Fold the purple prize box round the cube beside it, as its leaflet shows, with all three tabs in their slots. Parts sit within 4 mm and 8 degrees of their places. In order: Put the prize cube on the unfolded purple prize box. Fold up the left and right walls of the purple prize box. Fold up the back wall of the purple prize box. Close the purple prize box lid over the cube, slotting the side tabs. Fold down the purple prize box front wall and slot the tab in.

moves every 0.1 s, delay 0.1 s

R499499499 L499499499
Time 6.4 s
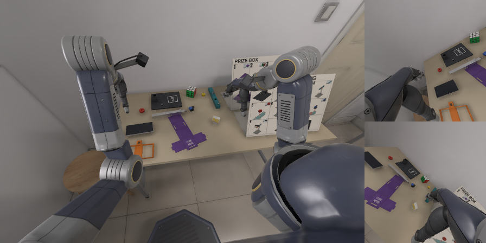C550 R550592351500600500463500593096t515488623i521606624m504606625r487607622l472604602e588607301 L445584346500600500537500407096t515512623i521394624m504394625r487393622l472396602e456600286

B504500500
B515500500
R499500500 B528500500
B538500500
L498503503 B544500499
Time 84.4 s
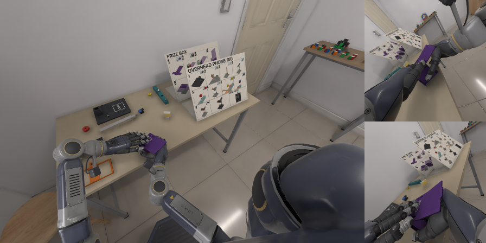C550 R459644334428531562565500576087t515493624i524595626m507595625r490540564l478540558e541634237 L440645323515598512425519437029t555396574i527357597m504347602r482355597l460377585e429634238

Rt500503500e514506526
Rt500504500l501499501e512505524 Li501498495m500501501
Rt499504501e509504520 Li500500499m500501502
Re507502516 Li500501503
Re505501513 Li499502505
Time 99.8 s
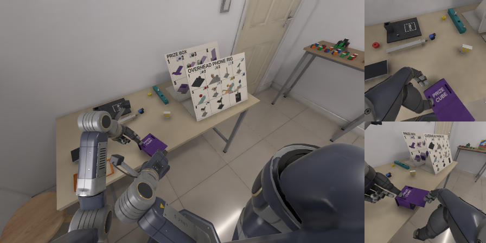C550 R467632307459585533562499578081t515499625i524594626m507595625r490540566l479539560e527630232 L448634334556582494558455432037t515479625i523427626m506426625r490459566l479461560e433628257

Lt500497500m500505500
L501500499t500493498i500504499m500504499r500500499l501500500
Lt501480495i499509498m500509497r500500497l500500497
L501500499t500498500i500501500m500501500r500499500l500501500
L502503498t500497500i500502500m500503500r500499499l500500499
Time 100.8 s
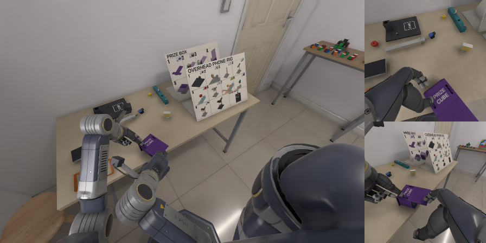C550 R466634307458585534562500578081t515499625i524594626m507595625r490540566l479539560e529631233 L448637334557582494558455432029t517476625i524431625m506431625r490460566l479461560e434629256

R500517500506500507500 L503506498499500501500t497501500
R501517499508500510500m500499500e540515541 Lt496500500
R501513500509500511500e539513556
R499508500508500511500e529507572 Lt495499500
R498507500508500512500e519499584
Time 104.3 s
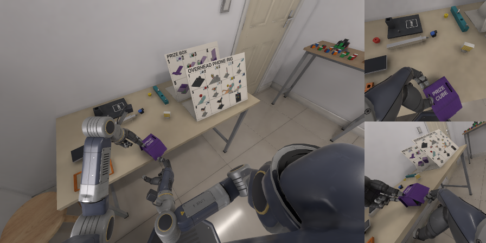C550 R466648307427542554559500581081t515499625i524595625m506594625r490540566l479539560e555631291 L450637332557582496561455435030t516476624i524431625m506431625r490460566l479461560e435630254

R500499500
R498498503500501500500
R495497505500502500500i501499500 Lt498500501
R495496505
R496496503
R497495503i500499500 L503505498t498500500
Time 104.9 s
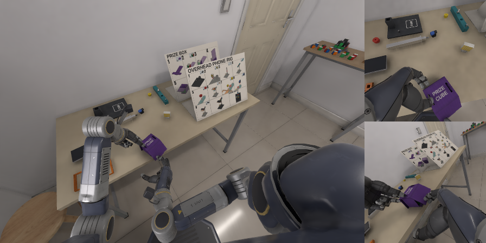C550 R465647309428543555561500579081t515499625i524594625m506594625r490540566l479539560e554632288 L450637333557582496561455435030t516476625i524431625m506431625r490460566l479461560e435630254

R497495502m501500500
R498496501m502500500
hold
Ri500501500m503500500 Lt498499500
hold
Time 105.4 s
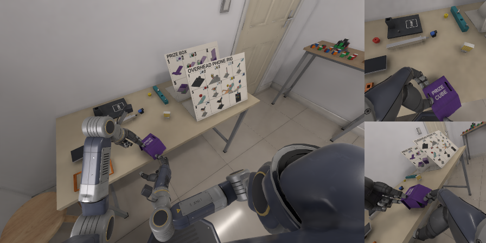C550 R464646310429543555561500579080t515499625i524594625m504594625r490540566l479539560e554633287 L450637333557582497561455435031t516477625i524431625m506430625r490460566l479461560e435630254

Rm504500500 Lt497499500
Ri499500500
R500499500500499499500m504500500
R500501500497499496500m504500500 Lt497498500
R499502501494499492500
R496500503494499491500m504500500
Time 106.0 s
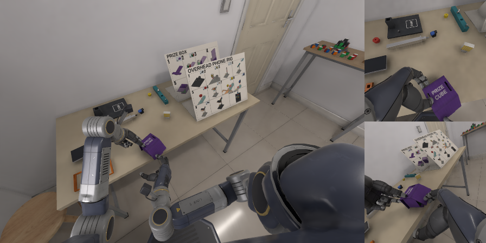C550 R464646310430548554561500579081t515499625i524595625m507595625r490540566l479539560e554633287 L450637333557582497561455435031t516477625i524430625m506430625r490460566l479461560e435630254

R493498505496499494500
R491499507500499500500 Lm500501499
R489500508504499505500m503499500 Lt496497499i499502500
R488499509506499507500
R489498508507499507500i501497501 Lm501502500
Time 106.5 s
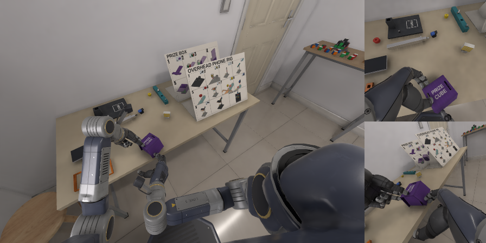C550 R460647313432551553561501579082t515499625i523596625m508595625r490540566l479539560e551635281 L450637333557582496561455435031t515476624i523430626m506430625r490460566l479461560e434630254

R494500504m498500500 Li500502500
Ri502496501
R497500501m498500500 Lm500502500
Ri503495501 Lt498498500i500504499
hold
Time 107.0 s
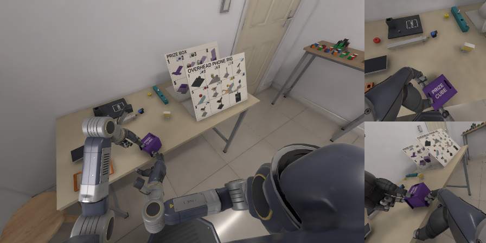C550 R458646314430546555562500578082t515499625i521597625m507595625r490540566l479539560e551635280 L450637333557582497561455435031t514476624i524429626m507430625r490460566l479461560e435630254

R498499501500497500500i503494501 Lm499503500
R502498501500495500500i504493501 L503503498t499497500
R506498500500493499500 L502502499
R509498498499493498500i504494501 L502501499i500504499
R510496496498494497500i503496500 L501499499500499500500
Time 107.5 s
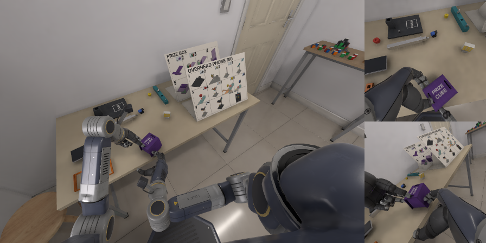C550 R460646314428546551558500582080t515499625i524593626m506595625r490540566l479539560e553633285 L450637333557582496561455435031t514477625i524430625m506431626r490460566l479461560e435630254

R512494493497497495500 L501497499500497500500
R513493491497499495500i501499500 L501495499500496500500t501497499
R513498491499500499500i499503500 L500496500500497500500i499503500m500501499
R512504492502500503500i498504500 L500498501500498501500m500500499
R509510494504500507500 L501500501t501502500i500498500m500498500
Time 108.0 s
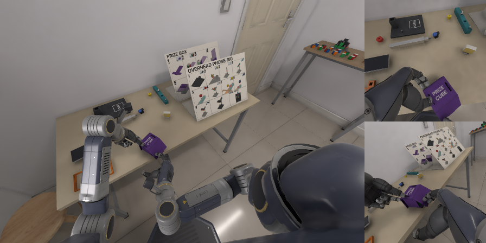C550 R466644310428551547555500584080t515499625i526592626m506595625r490540566l479539560e557630292 L450636333557582499564455438025t514473624i524433625m506433625r490460566l479461560e435630255

R505512496505500508500 L501502501
R500507499i499501500 L500506500
R497503501501500501500 L500507499
R497501501 L501506498
hold
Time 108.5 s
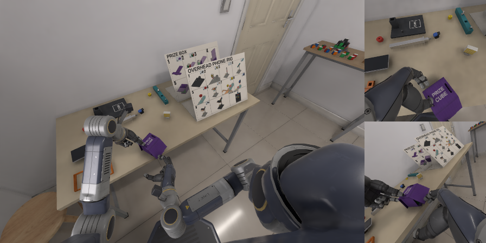C550 R467648310424542550555500584081t515499625i524594626m506595625r490540566l479539560e559628295 L449637334556583500565456438030t516477624i524431625m506431625r490460566l479461560e435630255

Ri500500499
hold
R500499500 L502505498
R498498501 Lt498497501
R497496502i500500501 Lt497497501
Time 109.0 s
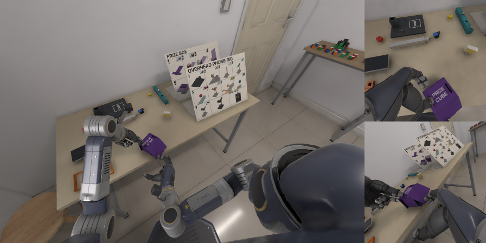C550 R467648310424542549555500584081t515499625i524594625m506595625r490540566l479539560e559628295 L449637334557582500565455438031t517477624i524431625m506431625r490460566l479461560e435630255

R496496502
R496496502 Lt497496500
R496495502
R497495502i500499500 Lt496496499
hold
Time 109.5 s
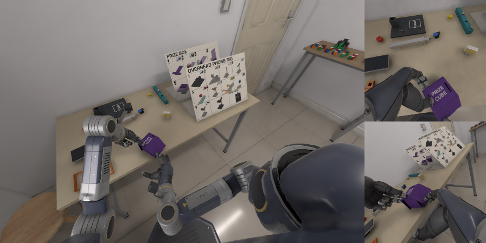C550 R465645311424542550555500584081t515499625i524595626m506595625r490540566l479539560e558629293 L449637334557582500565455438031t516477625i524431625m506431625r490460566l479461560e435630255

R499499500499499499500
R499499500496499494500i500499500m502500500 Lt496495498
R497500501494500490500m502499500
R494500503495500491500
R492500505497499495500
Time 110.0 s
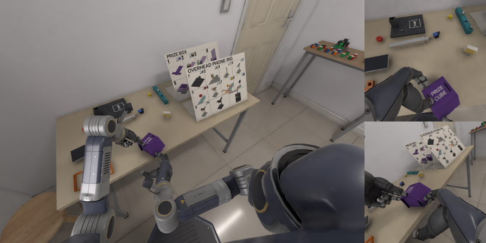C550 R464646312429553546555500584081t515499625i524595625m506594625r490540566l479539560e557631291 L449637334557582500565455438031t516477624i524431625m506431625r490460566l479461560e435630255

R492501505501499501500 Lt498496500i500499501m500501500
R493501505504499506500i500498500 Lt499493499i500501500m500503499r500500499l500500499
Lt500489498i499504499m500505499r500500497l500500497
Ri502498500m499500500 Lt499499500i499500500m500499500r500500501l500501500
R498500500 Li500498501m500497501r500500501l500500501
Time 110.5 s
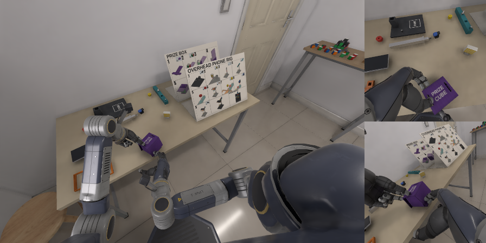C550 R461646314427550547555500584081t515499625i522595625m507594625r490540566l479539560e555632289 L449637334557582500565455438027t516476624i523433625m506434624r490460564l479461558e435630255

Lt498499500
Ri503498501
Lt497498500
R498500501501500501500 Lt497497500
R494501504503500503500
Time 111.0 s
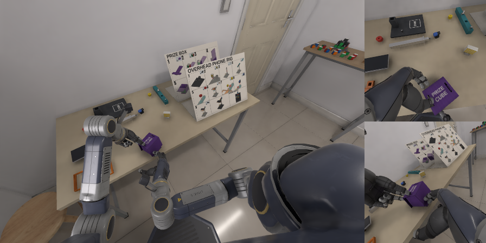C550 R461646314428550547555500584081t515499625i523595625m506594625r490540566l479539560e555632289 L449637334557582500565455438031t516477624i523430626m506431625r490460566l479461560e435630255

R491502506504499504500i502498500 Lt496497500
R493501504 Lt496496500
hold
Lt496498500
Ri503496501
L503505498t495499500
L503503498
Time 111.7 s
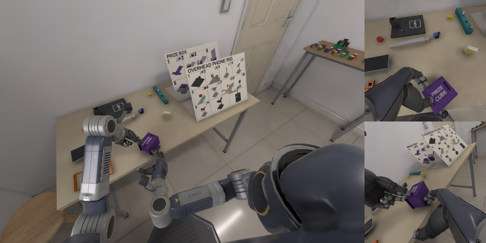C550 R459647316426546549556500583081t515499625i523595625m506594625r490540566l479539560e554632288 L449637334557582500565455438029t516475625i523430626m506431625r490460566l479461560e435630255

Ri503495501 L503500498t495502500i500498500m500497500
L504500498501499502500t497503500
Ri502496500 L506501499502499503500t498507500i500496500m500496500
R499499499500499501500i501498500 L507501498502499503500t499508499i500496499m500497500
L507501498502499503500t500508499m500497500
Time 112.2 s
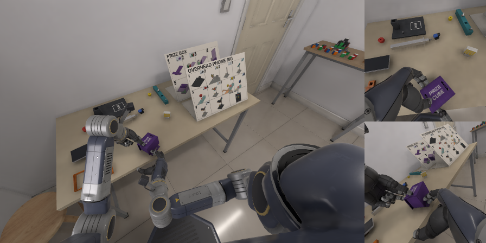C550 R459647315426546549555500583080t515499625i525592626m506594625r490540566l479539560e554632288 L451636334554584502567458439036t512477624i523426626m506427625r490460566l479461560e435630255

L508501499502499503500t501510500i500495500m500495500
Ri500499500 L508502500502500503500t502510501i500497500
R499501500 L506503500501500502500t503510501i500499500m500498500
L505505499t504508501
R499502500 L504507499t504507501m500501500
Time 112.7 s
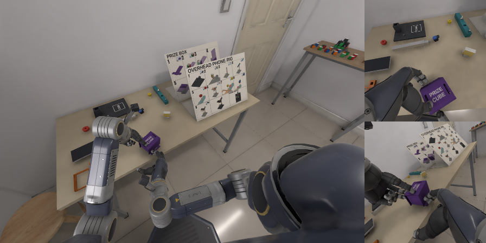C550 R459647316426546549555500583081t515499625i524594625m506594625r490540566l479539560e554632288 L452636335551586505569463439047t512483623i524422625m506422625r490460566l479461560e436630254

R499503500 L503508498t504507501
L503509498t504505501
R498502501 L503510498
R498502501 L503511498t502502501
L504511498t501500501
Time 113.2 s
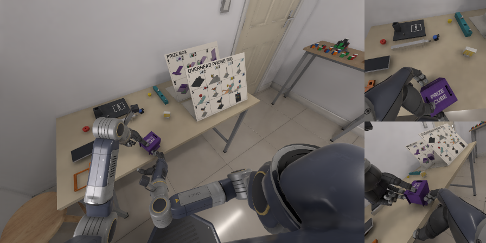C550 R459648316426545549556500583081t515499625i523595625m506594625r490540566l479539560e554632288 L452637335551586505569462438051t516488624i523422625m506422625r490460566l479461560e436631254

R498502501i502496501 L505511498
Lt500497501
Lt499496501
Lt499495501
Lt499494501
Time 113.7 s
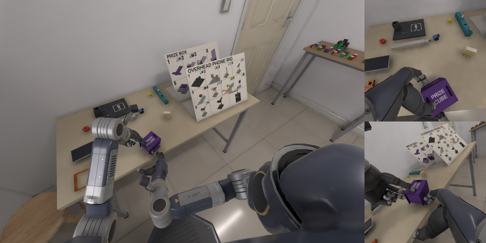C550 R459648316426545550556500583081t515499625i524595625m506594625r490540566l479539560e554632288 L452637335552585505569461438051t517489625i523422625m506422625r490460566l479461560e436631254

Lt498494500
L505511499t498493500
Ri501495501 L503511500
R498500501 L501511501t498493500
R498500502 L500511501
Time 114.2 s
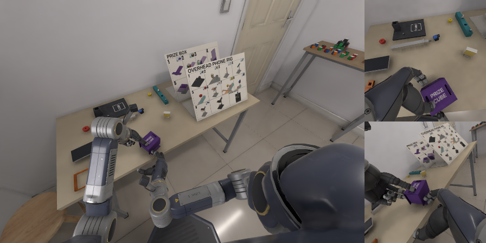C550 R458648316426546549555500583080t515499625i524594626m506594625r490540566l479539560e554632288 L451637336552585504569461439049t516486625i523422625m506422625r490460566l479461560e436630254

R498500501 L500511501t497494500
R498500501i501498500 L500510501
L499509501
Ri501499500
hold
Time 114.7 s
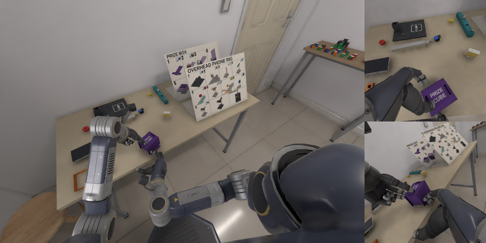C550 R458648316426546549555500583079t515499625i524592626m506594625r490540566l479539560e554633288 L449638337552585504569461438049t516486625i523422625m506422625r490460566l479461560e435630255

Ri501500500
Lt497492499
R500499500i501501500 Lt497491499
R504498497 L502509498
R508498494 Lt496490499
R510498493i500501500 L503510498
R509498493i499501500 Lt496489499
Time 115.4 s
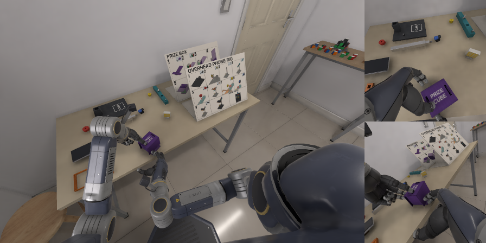C550 R459648315425545549555500584080t515499625i525593626m506594625r490540566l479539560e555632289 L449638337552585505569461438050t516487625i523422625m506422625r490460566l479461560e436630254

R506499496 Lt496488499
L502510498t496488499
Lt496487499
hold
Lt496486498
hold
Lt496485498
R499500500 Lt496485498
Lt496484498
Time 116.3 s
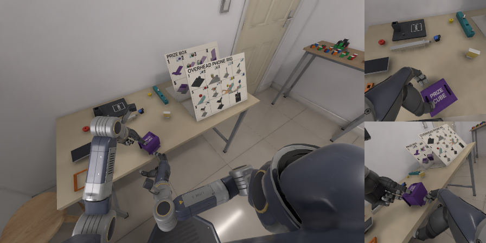C550 R462647313425545548554500584080t515499625i524594626m506594625r490540566l479539560e556631291 L449638337552585504569461438049t516486624i523422625m506422625r490460566l479461560e435630255

R500500500
hold
Lt496483498
R502498499 L501504498
R505496497 L501496498t495485498i500498500m500498500
R512489491 L499481500t495496500i500490500m500489500
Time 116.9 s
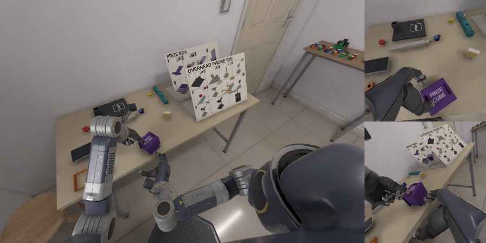C550 R462647313425545548554500584080t515499625i524594626m506594625r490540566l479539560e556631291 L450638337552585504569461439045t514483624i523422625m506422625r490460566l479461560e435630255

R520481486 L497465500t497510501i500484500m500484500
R526477488 L494456492t502521501m500487500
R528477493 L491457481t504519500e490488515
R520485497 L492471482t504512500
R509494499 L496488492t502506500
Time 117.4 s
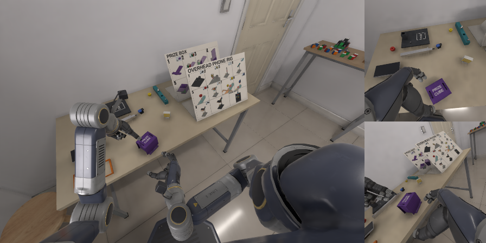C550 R474637308425545548554500584080t515499625i524594626m506594625r490540566l479539560e561626297 L446619332550586505570463439075t513497625i524406625m506406625r490460566l479461560e433625262

L499498498500500500500
hold
hold
hold
hold
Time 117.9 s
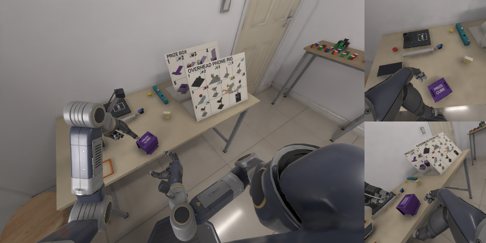C550 R475636308425545548554500584080t515499625i524594626m506594625r490540566l479539560e562625299 L446618331550586505570463439079t515501625i524406625m506406625r490460566l479461560e432624263

hold
hold
L500500499
hold
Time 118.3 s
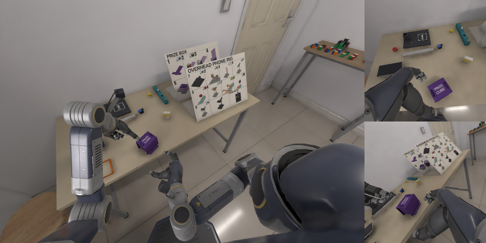C550 R475636308425545548554500584080t515499625i524594626m506594625r490540566l479539560e562625299 L446618331550586505570463439079t515501625i524406625m506406625r490460566l479461560e432624263

hold
hold
hold
hold
hold
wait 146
done
